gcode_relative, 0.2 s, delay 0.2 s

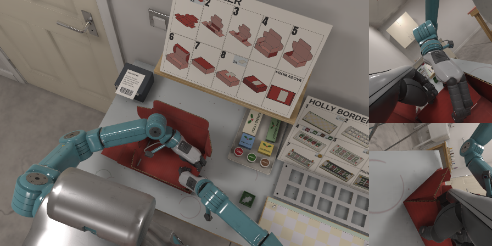R 376 -84 891, 53 3 -85, -5 100 0, 30, tips 15 25 124, 21 71 126, 4 69 126. L 398 -85 944, -2 -35 -94, 5 94 -35, 0, tips 15 -53 121, 22 -57 126, 4 -46 123. Base. Camera 24 -215 2281, 35 17 -92, 44 -90 0

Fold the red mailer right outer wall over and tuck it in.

T1 G91 G1 X0.0 Y0.0 Z0.0 A0.0 B0.0 C0.0 S28.1
T2 G91 G1 X-0.2 Y1.4 Z0.1 A0.1 B0.1 C1.7 S7.7
T2 M100 (thumb) 0.1 1.8 -0.1
T2 M100 (index) 0.0 -1.0 0.0
T2 M100 (middle) 0.0 -1.0 -0.1
